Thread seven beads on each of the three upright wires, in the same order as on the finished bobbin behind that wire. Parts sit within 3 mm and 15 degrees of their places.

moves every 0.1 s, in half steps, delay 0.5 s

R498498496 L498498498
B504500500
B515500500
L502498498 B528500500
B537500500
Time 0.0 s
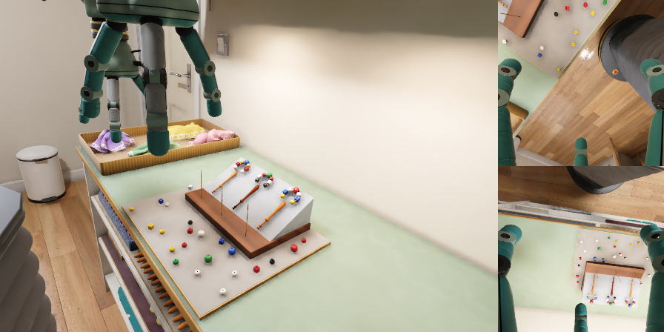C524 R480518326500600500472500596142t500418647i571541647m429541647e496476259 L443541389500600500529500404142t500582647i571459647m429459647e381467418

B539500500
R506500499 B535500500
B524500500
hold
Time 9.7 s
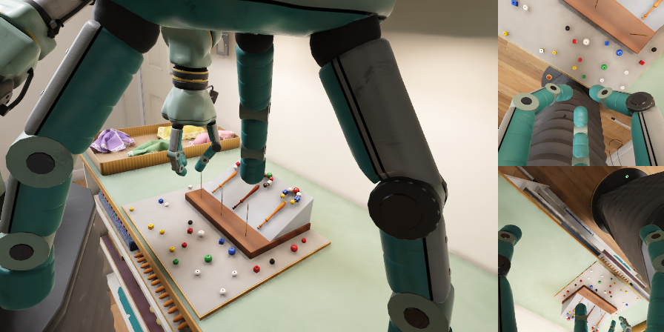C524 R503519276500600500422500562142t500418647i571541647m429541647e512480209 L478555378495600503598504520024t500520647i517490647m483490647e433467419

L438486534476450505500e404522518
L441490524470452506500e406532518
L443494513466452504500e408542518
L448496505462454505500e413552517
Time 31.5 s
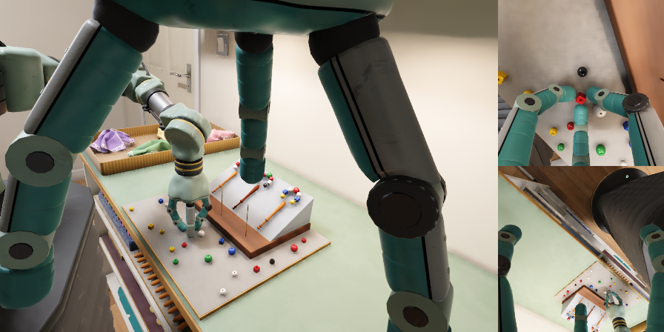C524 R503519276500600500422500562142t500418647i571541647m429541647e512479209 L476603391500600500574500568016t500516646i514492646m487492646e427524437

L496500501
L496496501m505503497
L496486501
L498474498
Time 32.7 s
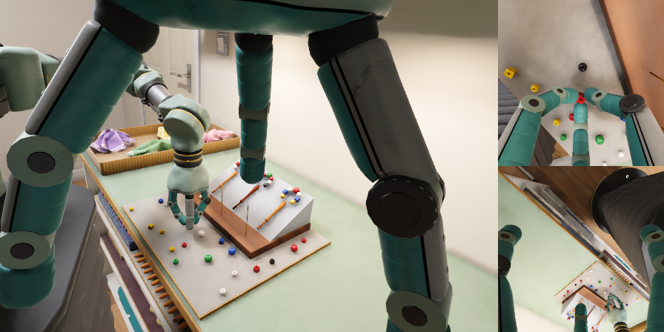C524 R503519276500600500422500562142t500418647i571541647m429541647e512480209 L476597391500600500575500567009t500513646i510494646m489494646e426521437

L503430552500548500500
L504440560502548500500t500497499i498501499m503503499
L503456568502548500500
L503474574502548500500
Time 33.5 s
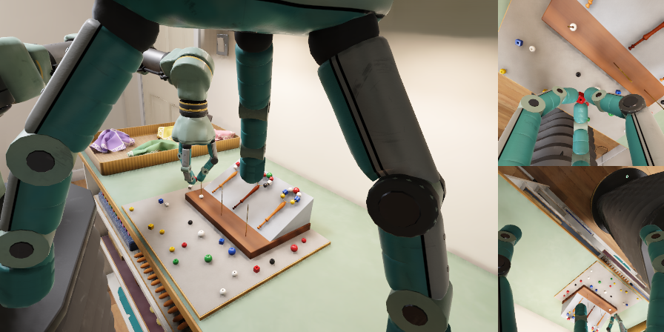C524 R503519276500600500422500562142t500418647i571541647m429541647e512480209 L477573405500600500597500523010t500513647i511494646m489494647e415510439

L502514532e500498500
L500514516
L499508506
L498504500m504502498
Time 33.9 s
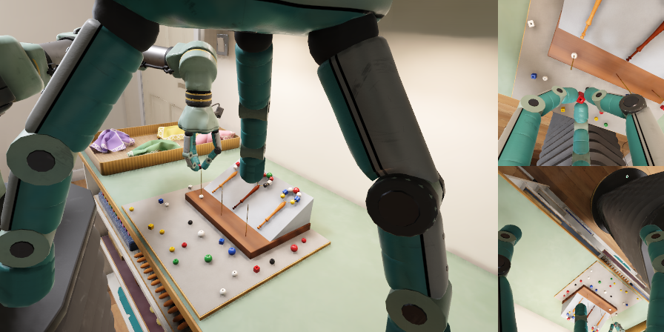C524 R503519276500600500422500562142t500418647i571541647m429541647e512480209 L478572416500600499600500503010t500513646i511494646m489494646e412510439

Li497502499
hold
Lm504503498
hold
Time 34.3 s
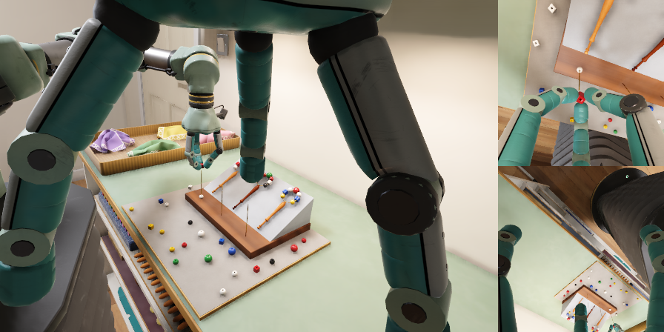C524 R503519276500600500422500562142t500418647i571541647m429541647e512480209 L478575422500600500600500496010t500513646i511494646m489494646e410510439

Li496502498
hold
L498498498t500496499
L498498500
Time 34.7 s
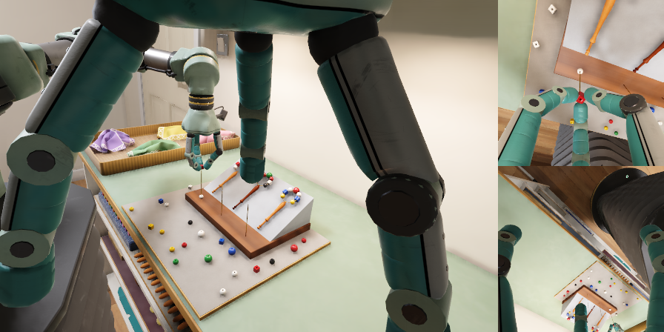C524 R503519276500600500422500562142t500418647i571541647m429541647e512480209 L478576422500600500600500496010t500513646i511494646m489494646e410510439

L498500502
L500502500
L500504500
L500506498
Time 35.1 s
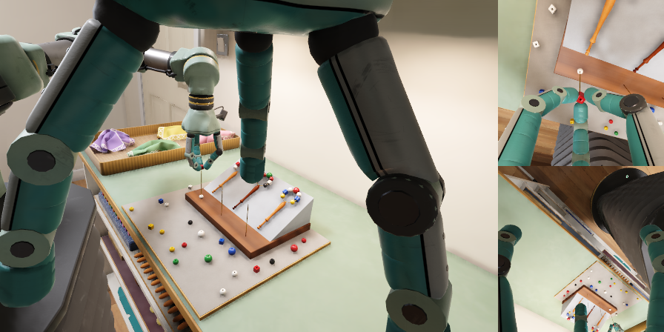C524 R503519276500600500422500562142t500418647i571541647m429541647e512480209 L478576422500600500600500496010t500513646i511494646m489494646e410510439

L498508498
L498510496
L498512496
L498518496
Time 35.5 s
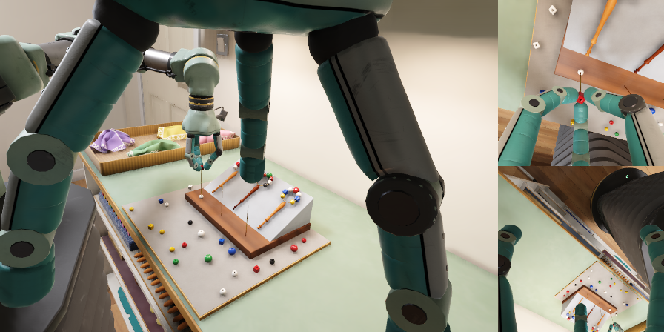C524 R503519276500600500422500562142t500418647i571541647m429541647e512480209 L478576422500600500600500496009t500513647i511494646m489494646e410511439

L498524496
L498530498
L500534498
L500538500t500496498m504504497
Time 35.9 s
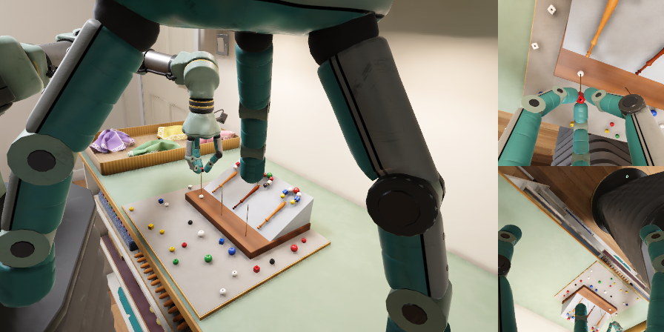C524 R503519276500600500422500562142t500418647i571541647m429541647e512480209 L478578422500600500600500496009t500513647i511494646m489494646e410511439

L500538500
L498538498
L498534498
L496532497
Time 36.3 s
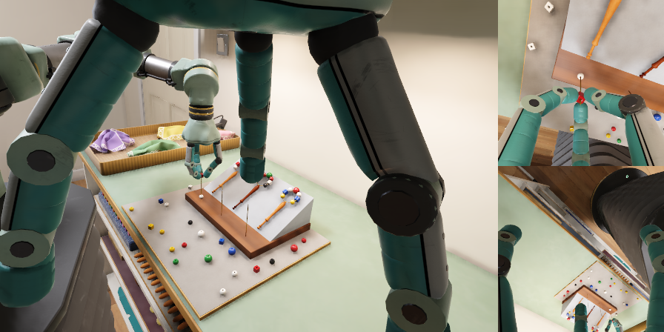C524 R503519276500600500422500562142t500418647i571541647m429541647e512480209 L478582422500600500600500496009t500513647i511494646m489494646e411512439

L498530496
L498524496
L498516498
hold
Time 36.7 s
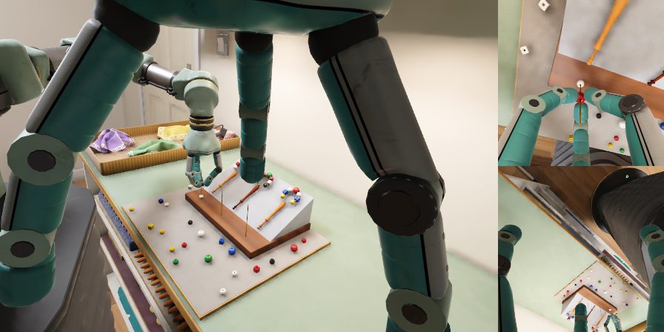C524 R503519276500600500422500562142t500418647i571541647m429541647e512480209 L478589423500600500600500496009t500513646i511494646m489494646e411514439

hold
hold
hold
Lt500498499i498501499m502502499
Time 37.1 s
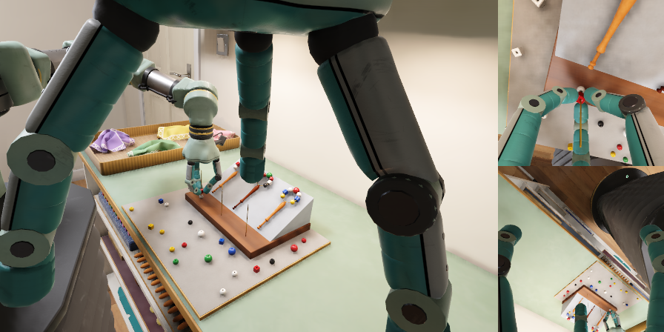C524 R503519276500600500422500562142t500418647i571541647m429541647e512480209 L478594422500600500600500496009t500513646i511494646m489494646e412516439

L500498498t500499500i500499500m501500500
Lt500501500i501499500m499499500
Lt500503500i503498500m497499500
Lt500504500i504498500m496498500
hold
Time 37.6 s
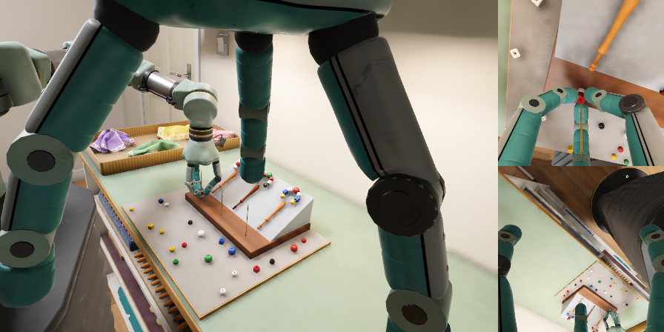C524 R503519276500600500422500562142t500418647i571541647m429541647e512480209 L478595422500600500600500496009t500513646i511494646m489494646e412517439

Lt500502500
Lt500501500i502499500
hold
Li501500500m499499500
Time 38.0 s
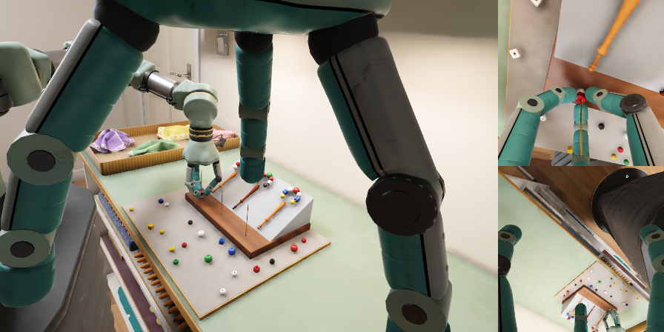C524 R503519276500600500422500562142t500418647i571541647m429541647e512480209 L478595423500600500600500496014t500515647i512492646m487493646e412517439

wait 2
L498490498
L498484498
L498474498
L500462498
L498448496
L498432496
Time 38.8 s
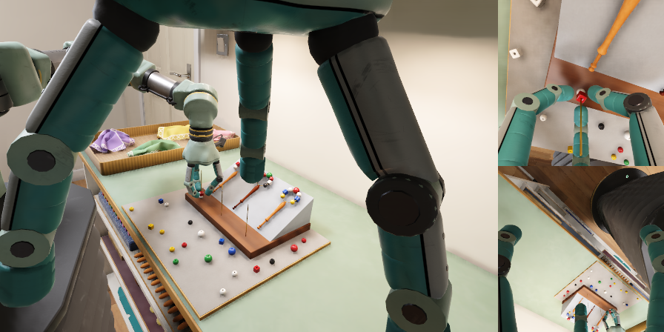C524 R503519276500600500422500562142t500418647i571541647m429541647e512480209 L478595423500600500600500496021t500518647i516491646m484491647e412517439

L498416496500502500500
L497406492
L487412475500506500500e492470499
L474428453500510500500
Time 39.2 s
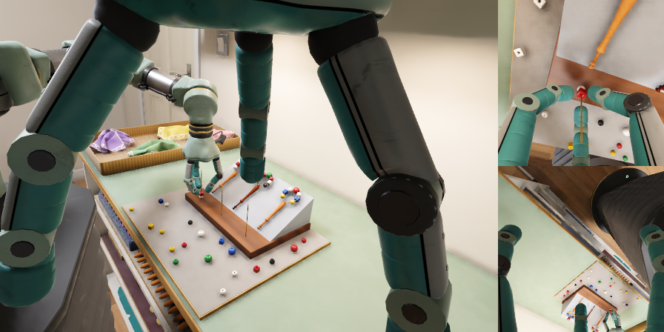C524 R503519276500600500422500562142t500418647i571541647m429541647e512480209 L478591423500600500600500496021t500518647i516491646m484491647e411515439

L459454431500514500500
L451478415500514502500
L446494404500514502500
L447502398500514502500
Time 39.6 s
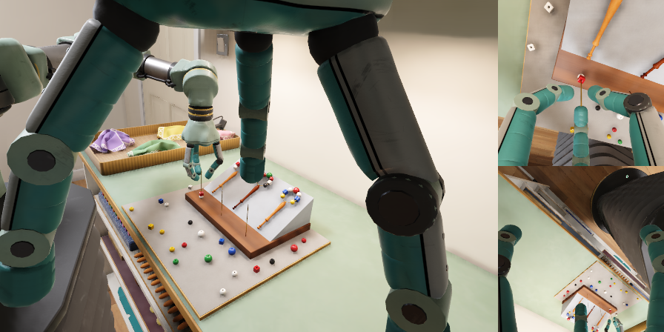C524 R503519276500600500422500562142t500418647i571541647m429541647e512480209 L478580422500600500600500496021t500518647i516491646m484491647e410513439

L448510394498516500500
L451520397498516500500
L456542411498516500500
L465566428498516500500e536514499
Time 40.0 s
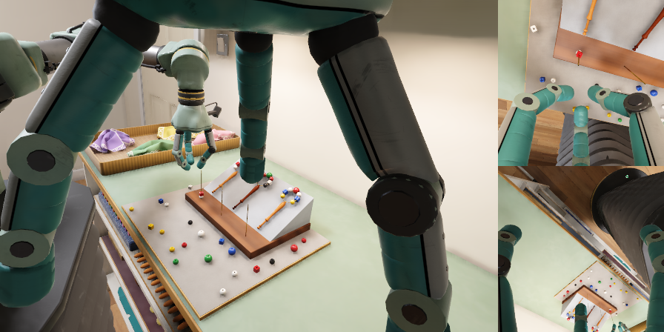C524 R503519276500600500422500562142t500418647i571541647m429541647e512479209 L472572412500600500599500488021t500518647i516491646m484491647e407510439

L476586453498516500500
L487594473498514500500
L493588489500512500500
L496578497500508500500
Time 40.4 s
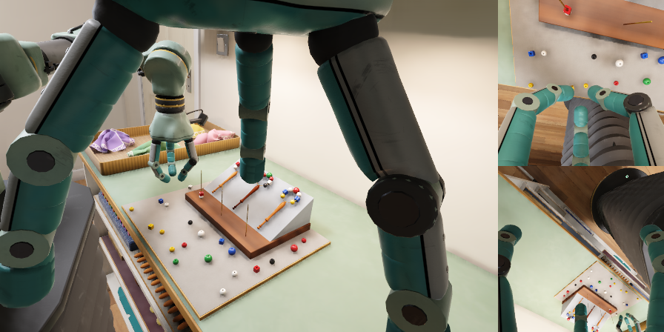C524 R503519276500600500422500562142t500418647i571541647m429541647e512479209 L464574395500600500598500480021t500518647i516491646m484491647e410511439

L498562500
L500548502
L498534500
L498522500
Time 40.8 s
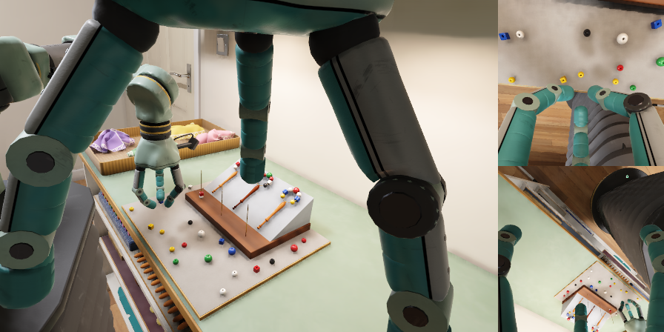C524 R503519276500600500422500562142t500418647i571541647m429541647e512479209 L460586388500600500596500472021t500518647i516491646m484491647e414514439

L498512498
L500506498
L500502498
hold
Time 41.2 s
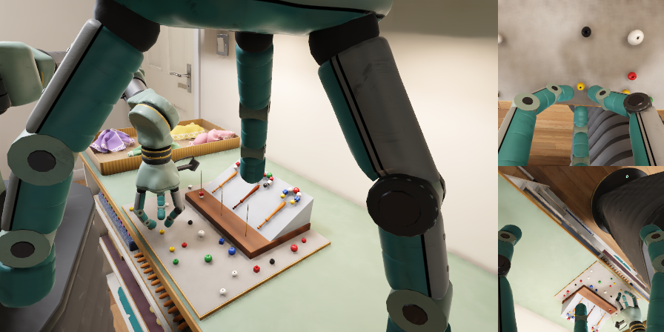C524 R503519276500600500422500562142t500418647i571541647m429541647e512479209 L460597388500600500595500469021t500518647i516491646m484491647e416518439

hold
hold
L500502500
L500506500
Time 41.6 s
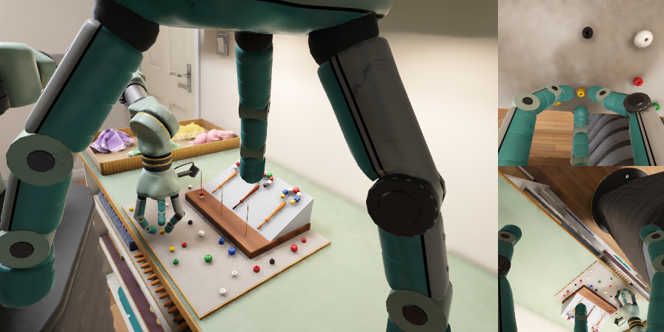C524 R503519276500600500422500562142t500418647i571541647m429541647e512479209 L460601388500600500595500469021t500518647i516491646m484491647e417520439

L502510500
L500510500
L500508500
L498506498
hold
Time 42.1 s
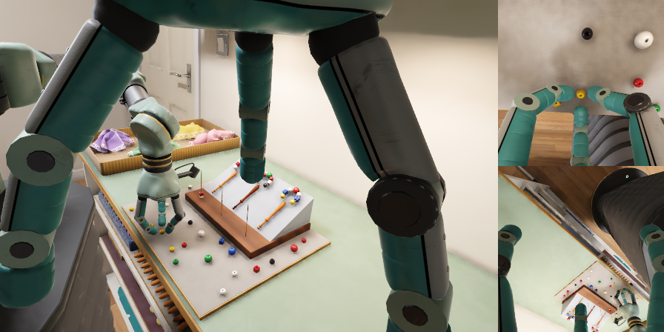C524 R503519276500600500422500562142t500418647i571541647m429541647e512479209 L460601388500600500595500469021t500518647i516491646m484491647e417520439

Lt500501500
L498500498500502500500
Lt500495500i496502500m504502500
Lt500496500
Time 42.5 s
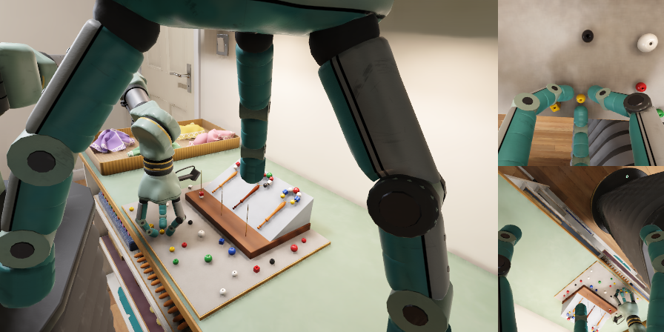C524 R503519276500600500422500562142t500418647i571541647m429541647e512479209 L460603389500600500595500469021t500518647i516491646m484491647e417521439

Lt500495500m504502500
Lt500496500i496502500m504503500
Lt500498499i497502499m503502499
Lt500497499i496502498m504503498
Lt500497499i496502498m504502498
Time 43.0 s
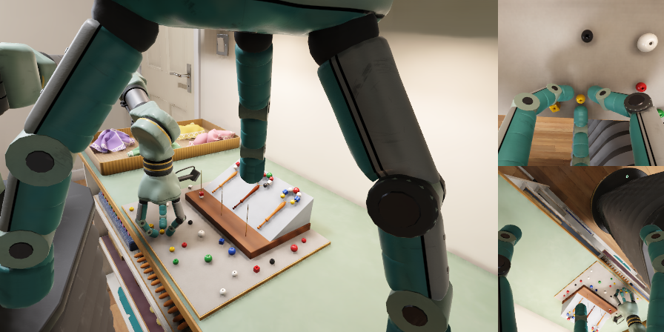C524 R503519276500600500422500562142t500418647i571541647m429541647e512479209 L460603388500600500595500469020t500517646i516491646m484491646e417521439

hold
hold
L498496498
L498492498
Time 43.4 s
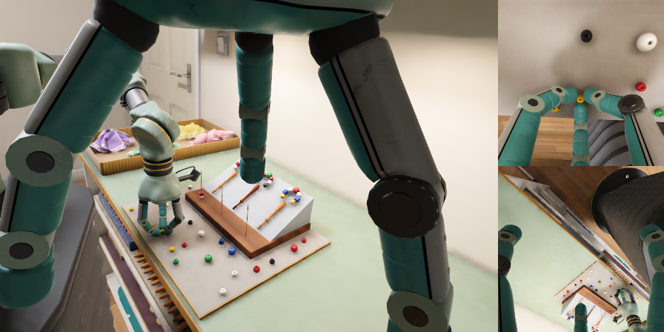C524 R503519276500600500422500562142t500418647i571541647m429541647e512479209 L460603388500600500595500468010t500512646i511494646m489493646e417521439

L500486498
L500480498m502502499
L500480500
L500482500
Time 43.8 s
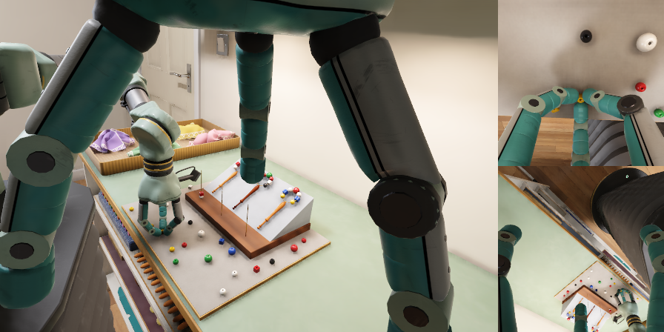C524 R503519276500600500422500562142t500418647i571541647m429541647e512479209 L461603388500600500595500468007t500511646i510494646m490494646e417521439

hold
hold
L498496498
hold
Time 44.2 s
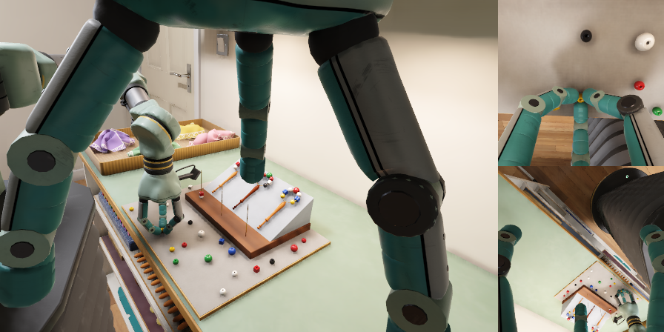C524 R503519276500600500422500562142t500418647i571541647m429541647e512479209 L461602388500600500595500468007t500511646i510494646m490494646e417521439

hold
L498492498
L498486498
L498472500
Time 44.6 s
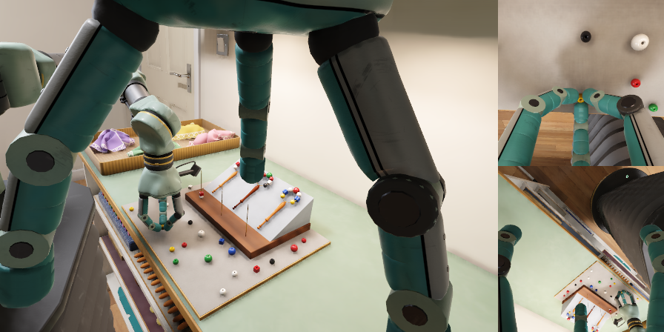C524 R503519276500600500422500562142t500418647i571541647m429541647e512479209 L461600389500600500595500468007t500511646i510494646m490494646e417520439

L501460504
L504446514500496500500
L511434523500494500500
L517426536500490500500
L524422543500486500500i498502500m503501499
L526422549500482500500e480468499
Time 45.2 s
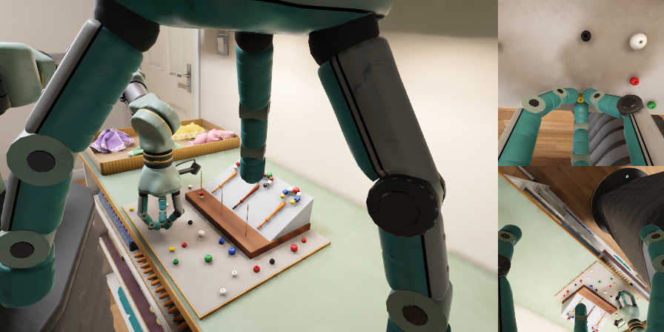C524 R503519276500600500422500562142t500418647i571541647m429541647e512479209 L461598389500600500595500468007t500511646i510494646m490494646e415518439

L528424549500482500500
L531432557500482500500i498502498
L534440562500482500500i497502498
L539458572502482500500
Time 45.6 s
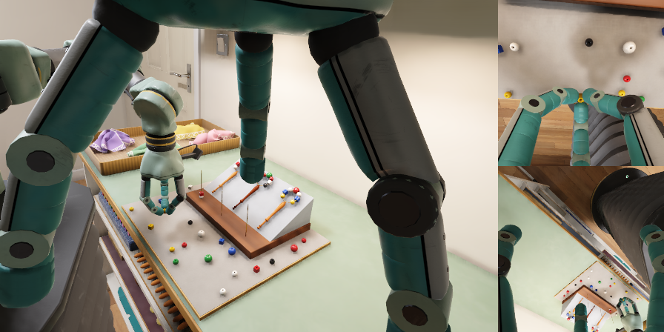C524 R503519276500600500422500562142t500418647i571541647m429541647e512479209 L462589392500600500596500471007t500511646i510494646m490494646e412516439

L540474578502482500500
L538488578502482502500
L534496574500484500500m502501499
L528506561500488500500
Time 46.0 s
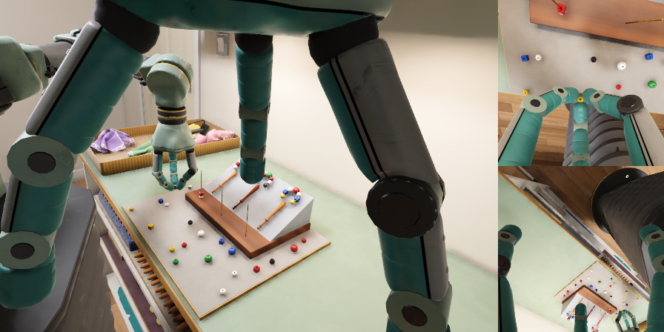C524 R503519276500600500422500562142t500418647i571541647m429541647e512480209 L468576402500600499598500482007t500511646i510495646m490494646e408511439

L520512548
L514514529502496500500
L508512515
L503508506
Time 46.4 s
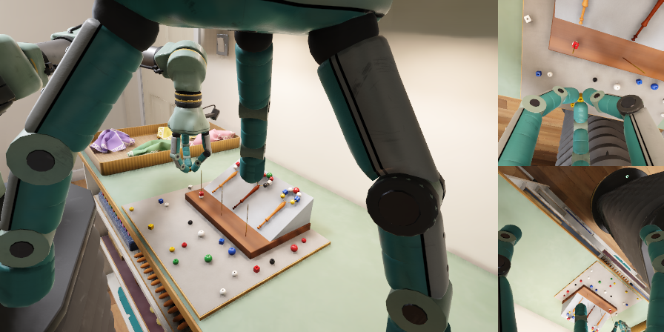C524 R503519276500600500422500562142t500418647i571541647m429541647e512480209 L474572414500600500600500492007t500511646i510495646m490494646e409510439

hold
hold
hold
hold
